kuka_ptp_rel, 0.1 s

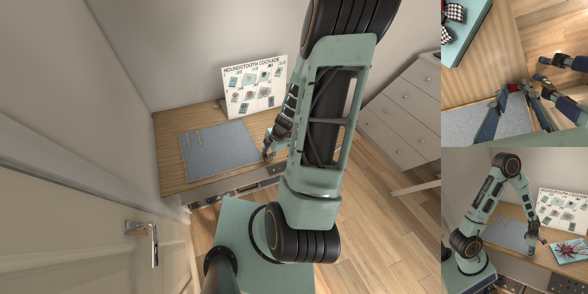R joints -10 40 -14 127 32 17 30, 402 -12 34, 0 0 -100, -88 -48 0, 35. Torso joints 430. Base. Camera -14 150 730, 50 11 -86, 22 -98 0

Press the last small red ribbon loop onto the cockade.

PTP_REL {A1 -0.46, A2 -0.60, A3 -0.55, A4 0.09, A5 -0.33, A6 0.61, A7 0.32}
GRIP(0.0)
